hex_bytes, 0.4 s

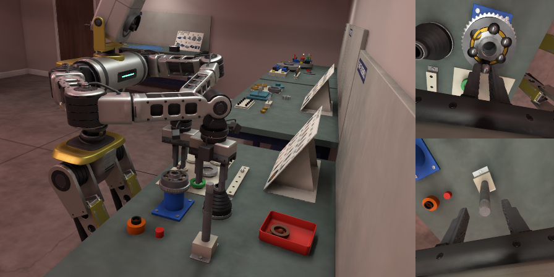R 34 414 776, 0 100 0, 87 0 -49, 56. L -61 479 1015, 0 100 0, -94 0 33, 16. Base. Camera 632, 2 35 94, 100 -7 0

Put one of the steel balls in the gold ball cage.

8008008008008008007DF8087FF86A800800800E30800800800
